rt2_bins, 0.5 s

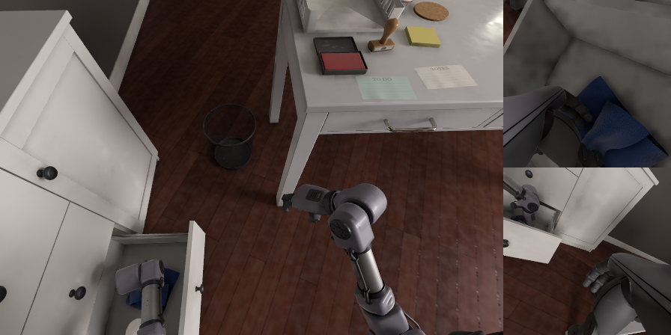R 356 -223 487, 0 0 -100, 76 64 0, 60, tips 15 9 125, 24 84 125, 5 84 125, -11 40 66, -27 37 60. L 356 344 153, -39 43 -81, -67 47 57, 45, tips 15 -17 125, 23 -78 126, 5 -76 126, -11 -40 64, -27 -37 57. Base. Head -20 62. Camera 221 -22 1145, 44 -16 -88, -34 -94 0

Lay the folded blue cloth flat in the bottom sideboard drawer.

0 128 128 128 128 128 128 95 128 128 128 128 128 128 128 128 128 128 128 128 128 128 128 128 127 128 127 129 128 96 128 126 128 128 125 127 128 124 128 128 128 128 128 127 128 128 128 128 128 128
